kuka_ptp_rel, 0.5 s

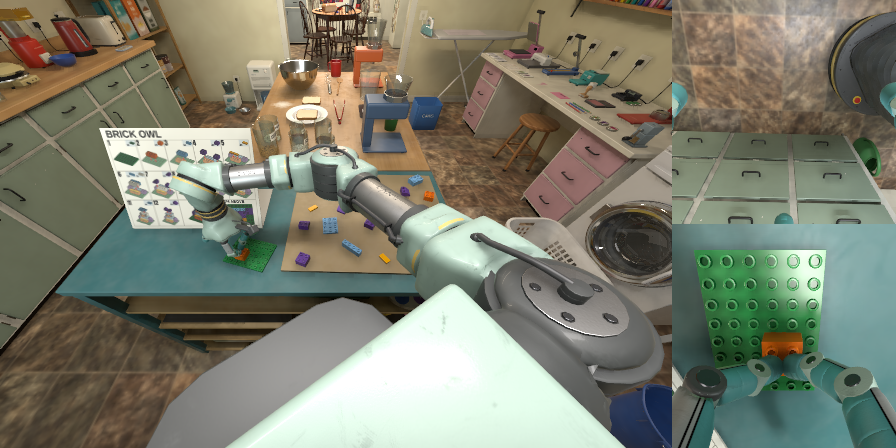R joints 78 7 -87 75 -136 107 111, 536 12 904, 0 0 -100, -20 98 0, 62, tips 0 -9 146, 8 3 146, -86 50 137. L joints 104 80 -85 117 -128 133 -100, 358 429 1095, 0 0 -100, 0 -100 0, 142, tips 0 82 147, 71 -41 147, -71 -41 147. Torso joints 405. Base. Head -32 50. Camera 89 -38 1436, 54 -34 -77, -53 -85 0

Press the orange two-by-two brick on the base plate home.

R: PTP_REL {A1 -0.52, A2 -0.21, A3 -0.14, A4 -0.72, A5 -0.15, A6 -0.53, A7 -0.19}
R: GRIP(60.0)
R: SET_thumb({thumb_x 0.0, thumb_y 5.9, thumb_z 0.9})
R: SET_index({index_x -1.9, index_y 3.6, index_z -0.1})
L: PTP_REL {A1 -0.09, A2 -0.03, A3 -0.07, A4 -0.29, A5 -0.01, A6 -0.13, A7 -0.18}
SET_base({forward 0.0, left -0.1, turn_left -0.05})
